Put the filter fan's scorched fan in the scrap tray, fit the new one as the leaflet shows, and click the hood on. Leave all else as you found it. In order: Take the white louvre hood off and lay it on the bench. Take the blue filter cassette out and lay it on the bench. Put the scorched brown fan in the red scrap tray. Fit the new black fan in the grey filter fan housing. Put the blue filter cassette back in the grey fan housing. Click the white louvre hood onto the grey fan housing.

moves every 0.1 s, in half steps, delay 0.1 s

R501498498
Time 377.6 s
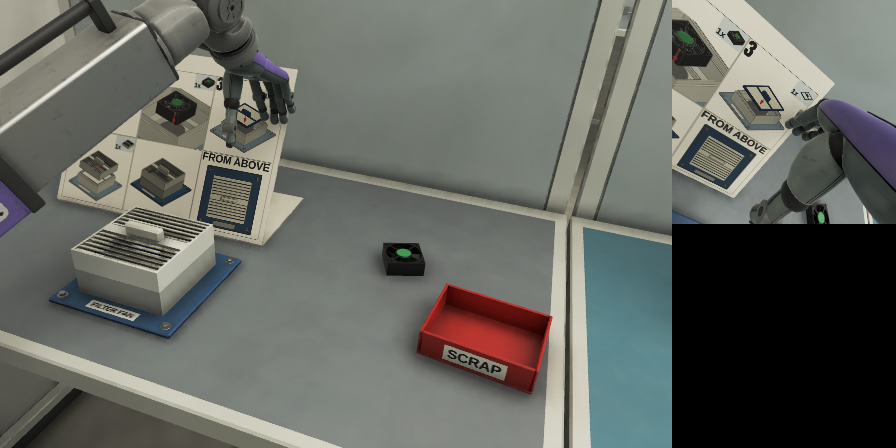C530 R473575460500600499539501592093t515490622i521603619m504605623r487605619l472601598e451535416

B499497500
B495489500
B490477500
B485466500
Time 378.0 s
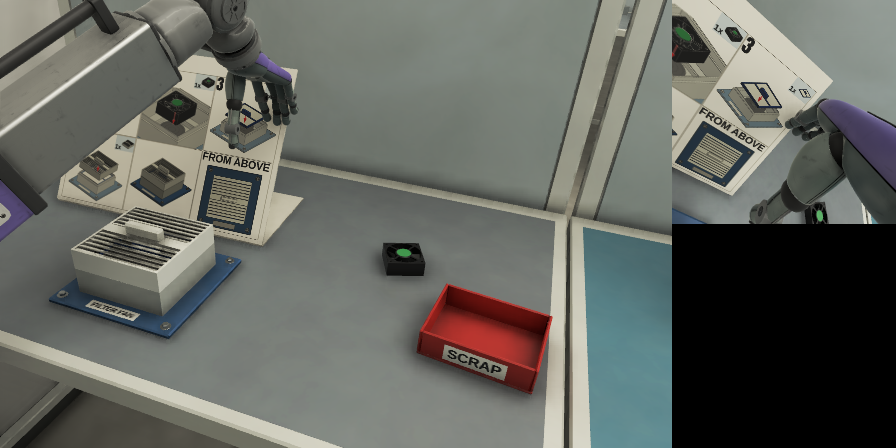C530 R475575458500600499539501592093t515490622i521603619m504605623r487605619l472601598e452535415

B482456500
B479449501
B476443501
R499498497 B474439500
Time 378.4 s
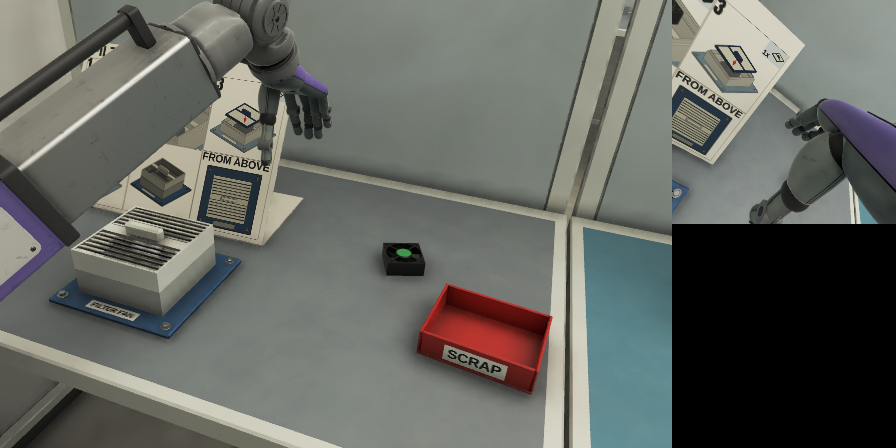C530 R490575443500600499539501592093t515490622i521603619m504605623r487605619l472601598e465535401

B474438500
B475441500
B477445501
B480452501
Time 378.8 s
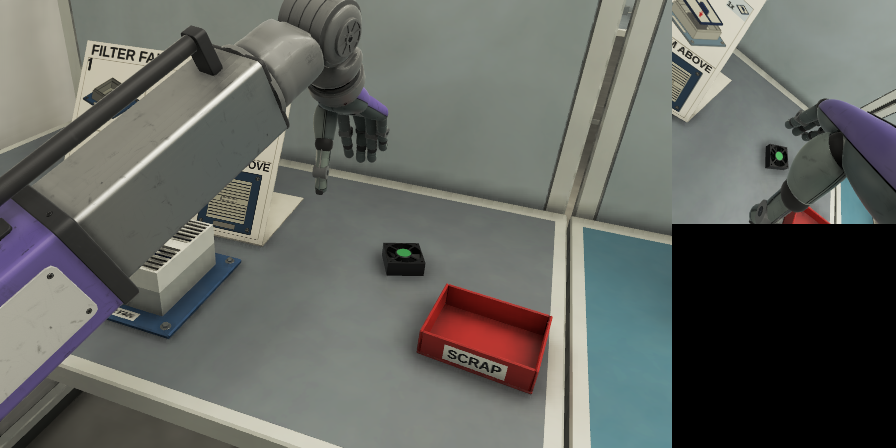C530 R509575423500600499539501592093t515490622i521603619m504605623r487605619l472601598e484535381

B483460500
B487469500
B492481500
B496492500
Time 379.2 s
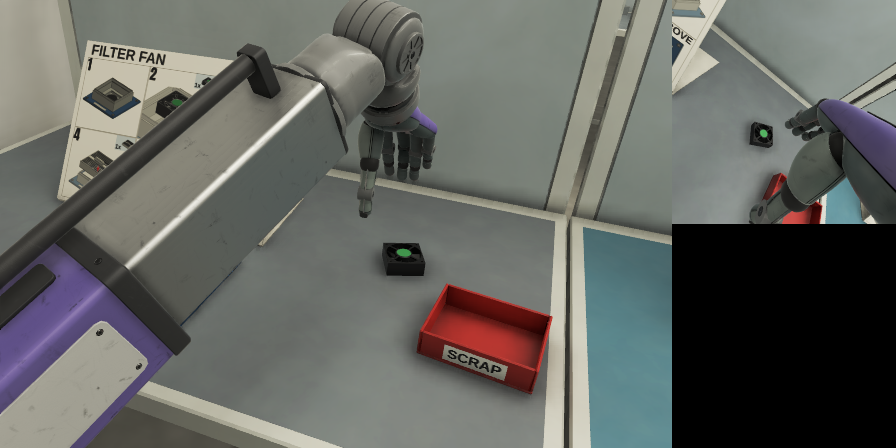C530 R521574411500600500539501592093t515490622i521603619m504605623r487605619l472601598e497535368

hold
hold
hold
hold
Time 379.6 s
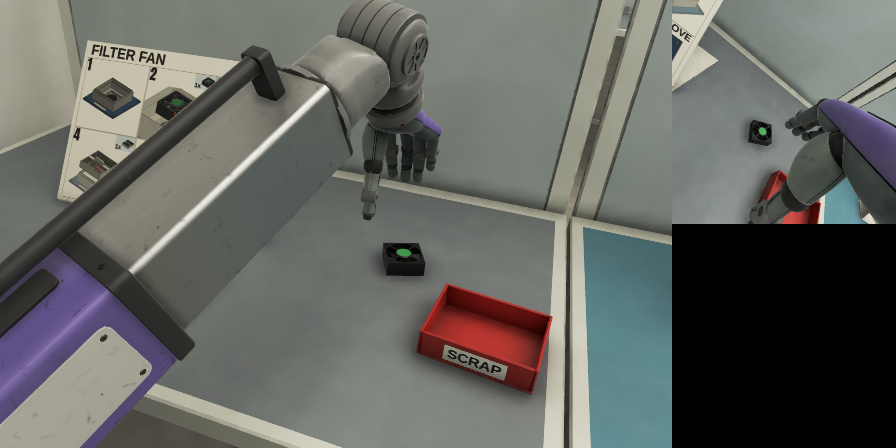C530 R521575410500600499539501592093t515490622i521603619m504605623r487605619l472601598e499535366

hold
Ri501500500r500493502l500498501
Ri502500500m501500500r500464501l501481507
Rm502500500r501442485l504457503
Ri502500500m502500500r503438464l509439482
Rr504460461l509451468
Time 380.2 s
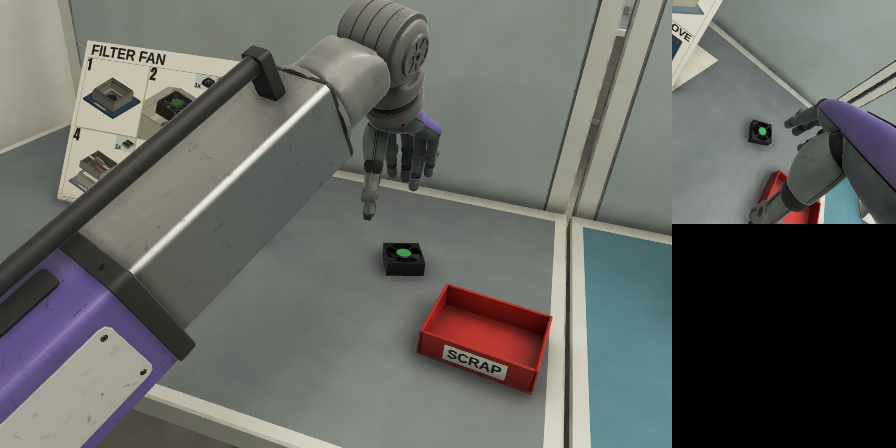C530 R521575410500600499539501592093t515490622i523603619m505605623r487572621l473583605e499535366

Rr503483471l507473470
Rr501497489l503492483
Rr500499494
R487500501t500504500i500497501m500496500r500499497l501499497
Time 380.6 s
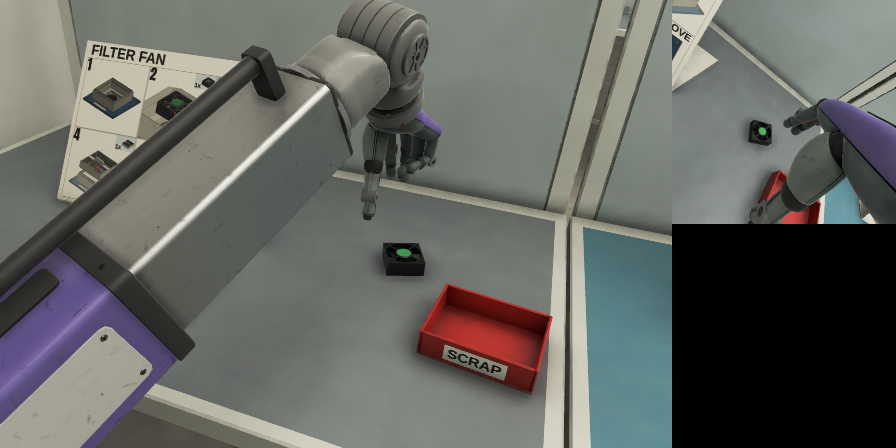C530 R521575410500600499539501592093t515490622i524603619m506605623r491532581l481533574e499535366

R470504504t500507500i500494502m500493500
R442510507t500510500i500491503m500490500
R416516511t500511500i500492502m500489500
R397520516500498500500t500511500i500491502m500489500
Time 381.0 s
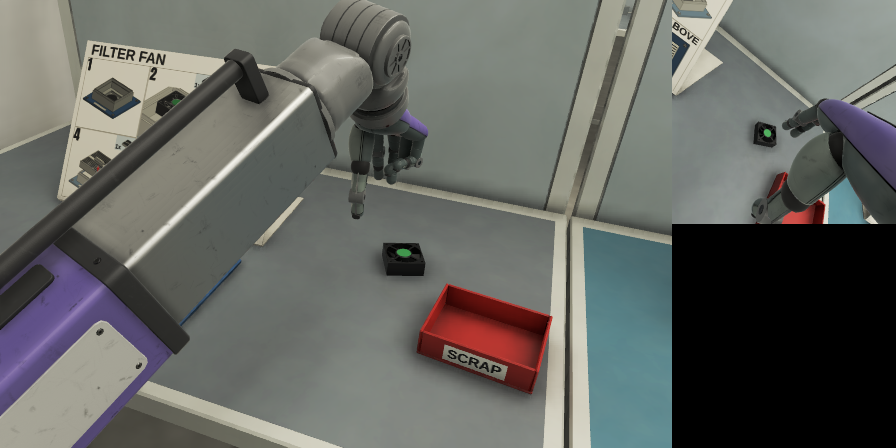C530 R516576411500600499539501592086t515497622i524598621m506599623r491531579l481532571e494537367

R389520519t500512500i500491501m500489500
R388520521t500510500i500490501m500489500
R389522519t500507500i500489500m500488500
R392524518499498502500t500506500i500489500m500488500
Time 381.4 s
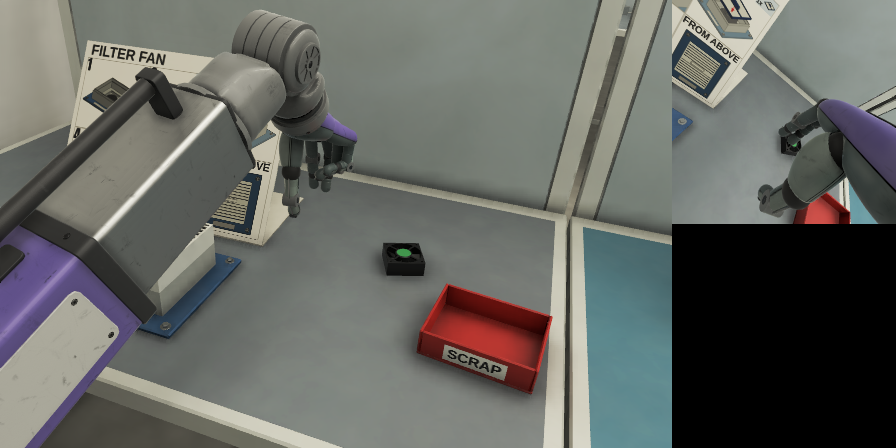C530 R491581416501600499538500592058t515511622i524585623m506583623r491531579l481532571e470542370

R392524516t500505500i500490500m500495500
R393524519502496501500t500505500i500495500m500496500
R393524519t500506500i500497500
R393524519t500502499i499497500m500495499r500500499
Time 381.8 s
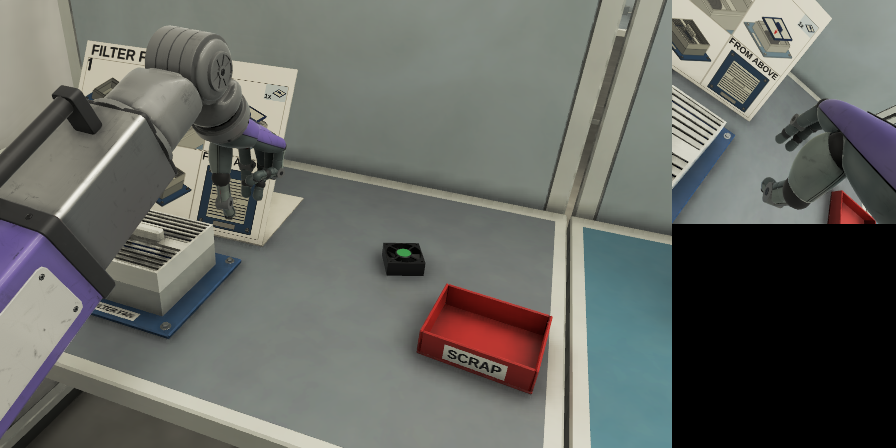C530 R472585419501600499537500593043t515517622i524574623m506575623r491531579l481532571e457546371

R394522517499498502500t501517495i499488498m500488496r500499496l501500497
R395522515t500498500i500499500m501500500r500500499l501500500
R398520514t500499501i500503500m500503501
R416516511t499494502
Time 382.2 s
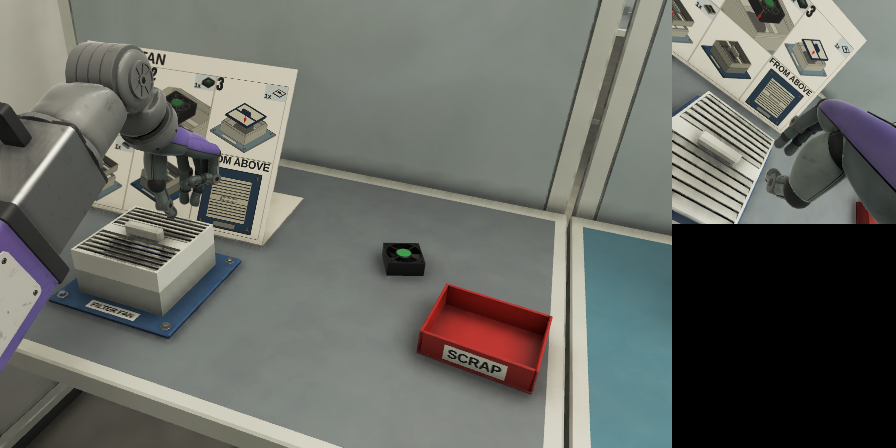C530 R451590423501600499536501593024t516528620i523567622m506567621r491531577l482532569e439550374

R438510508
R464506502m500501500
hold
hold
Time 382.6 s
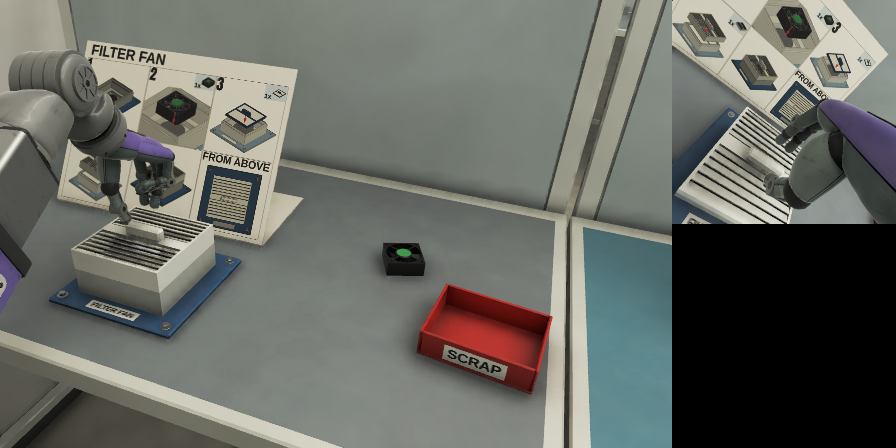C530 R437593425501600499536501593036t515522622i523573623m506573623r491531578l482532570e428553375

R503498499
hold
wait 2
R503498497
R503496497
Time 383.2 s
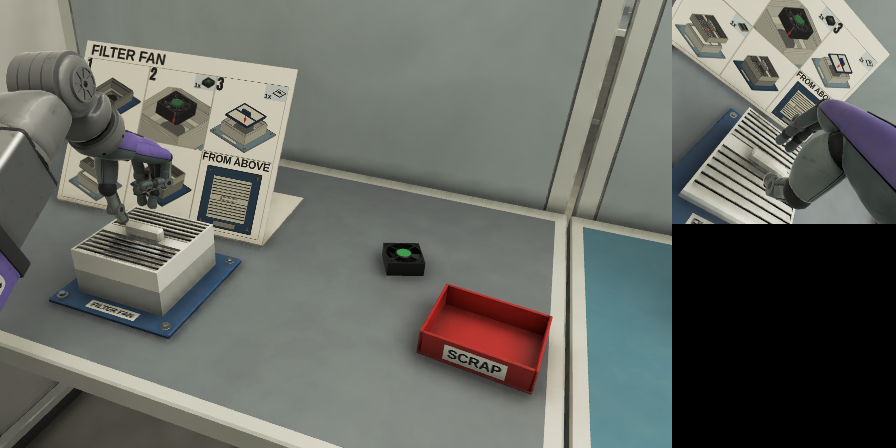C530 R437593425500600499536501593037t515522622i523573623m506573623r491531578l482532570e428553375

hold
R502498496
hold
hold
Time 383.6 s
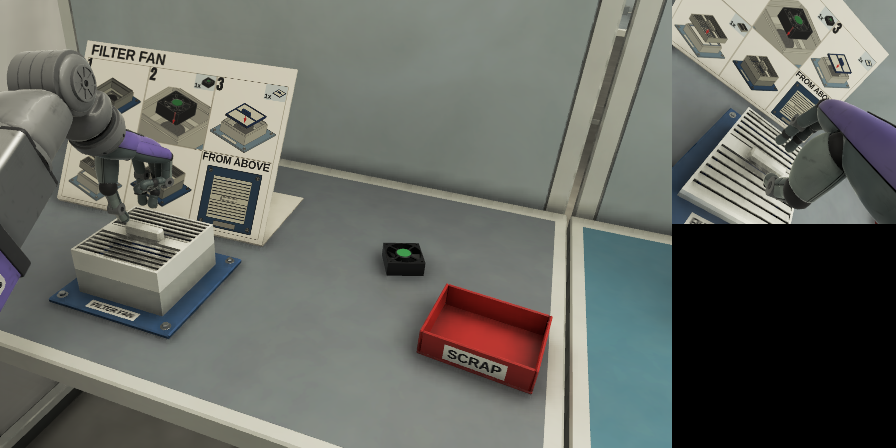C530 R437593425500600499536501593037t515522622i523573623m506573623r491531578l482532570e428552375

R504504502t500502500i500499500m500498500
R507508503t500504500i500497500m500496500
R507512503t500504500
R505514502t500501500i500499500m501500500
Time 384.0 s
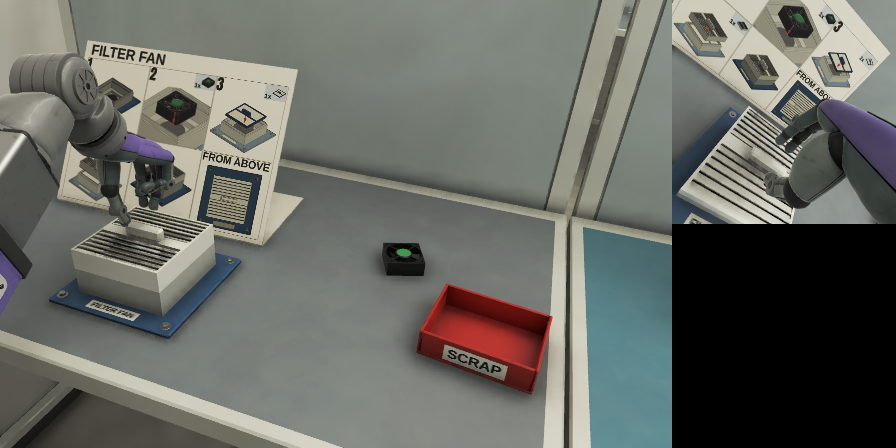C530 R438594426500600499536501593032t515524622i523572623m506570623r491531578l482532570e429554375

R502520501t501507498i500498500m500497499r500499499l501500500
R500528500t500501500i501500500m500499500r500499500l500501501
R500530500t500502500i501500500r500500499
R501524498t500508498i500496499m500496499r500500497l501500498
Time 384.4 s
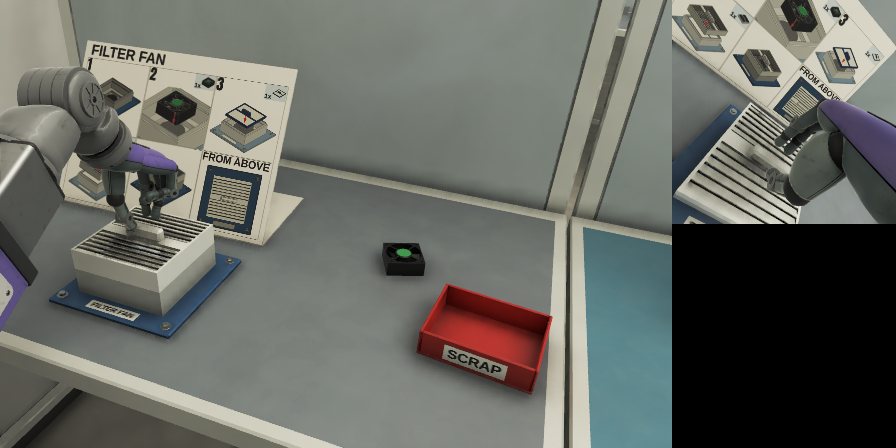C530 R438598426500600499536501593026t516528621i523570623m506568622r491531578l482532570e429557376

R501512498t500499500i500501500m500501500r500501500l501500500
Rt500497501i500499501
R501500498i500501501r500500501
hold
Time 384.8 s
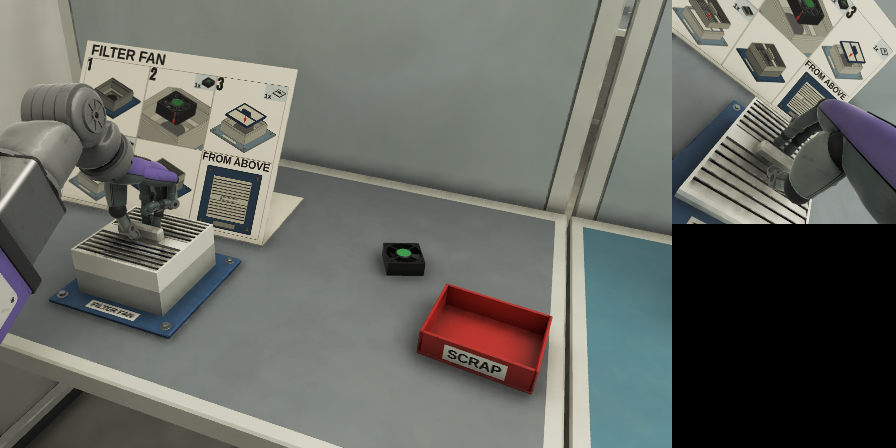C530 R438601426500600499536501593025t515529621i524570623m506568622r491532578l482532570e429560376

hold
R502498501t500504500i500493500m500497501
R503498503t500507500m500494501
Rt500510500i500493499m500491500
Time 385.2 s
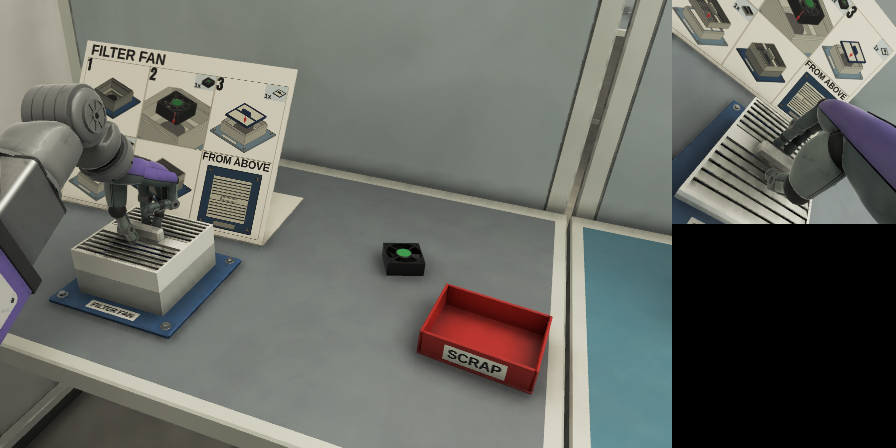C530 R438602427500600499536501593024t515528622i524566623m506568623r491531578l482532570e429560376

Rt500505500i500494499m500494500
Rt500504500m500494500
Rt500499500m500498500
Rt501512495i499497499m500494497r500499498l500500499
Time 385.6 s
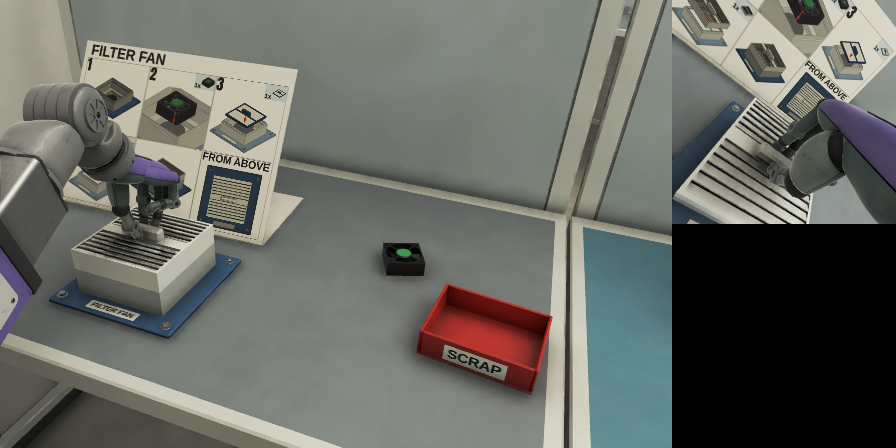C530 R438602427500600499536501593012t515534623i524561623m506561624r491531578l482532570e429560376

Rt503524488i498491497m499488493r500499496l501499497
Rt504530485i497487496m499485492l502499496
Rt504530484i497486495m499484491r500499496l502500496
Rt504530483i497485495m499483491r500499496l502500496
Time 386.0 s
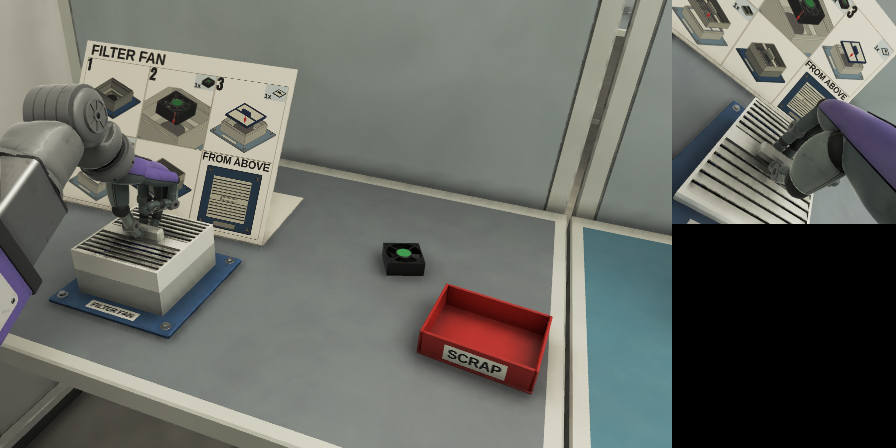C530 R438602427500600499536501593008t515536621i523560622m507560622r492530575l483531566e429560376

Rt504531483i498484495m498482491r500499496l501499496
R501494498r500499496l501499496
R501490498t504530484i498485495m495483492r500499496l501499496
R501482498t503528486i497487496m495485493r500499496
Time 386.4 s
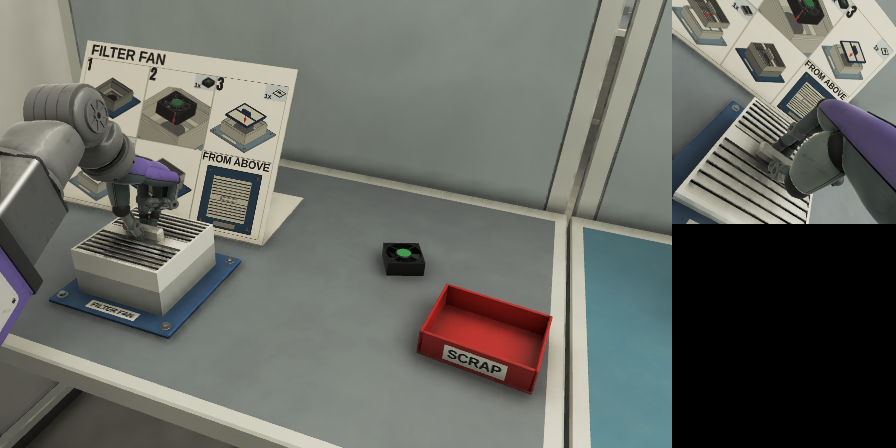C530 R438602427500600499536501593008t516536621i524559622m510559622r492529571l484530562e429560376

R503472497t503523489i498490497m498487494r500499496l500500498
R503466497t504520491i499492498m502489495r500499496l500501498
R502466496t503518492i499492498m501490495r500500496
R501468498t501517493i498493498m499491496l500501499
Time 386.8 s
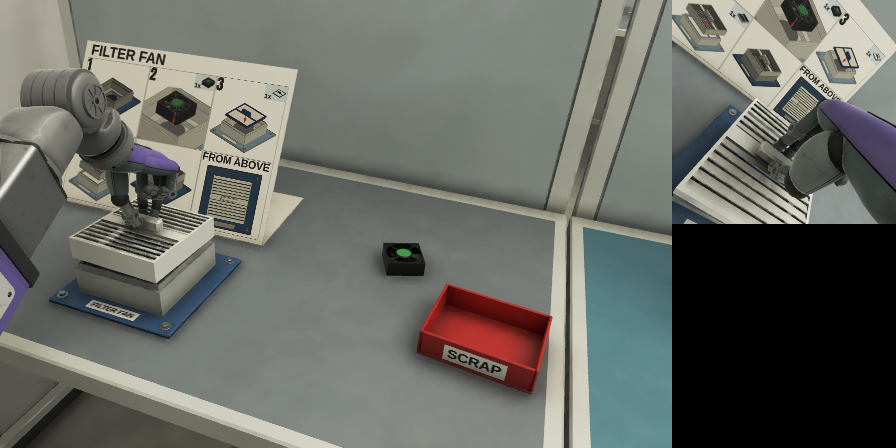C530 R438597427500600499536501593008t516536621i524560622m506559623r492528567l483530558e429557376

R501476498t501516493r500500497
R503486499t501517493i499493498r500500497
Rt502519492i499491498m500490496
Rt502522490i499490497m500488494r500501498
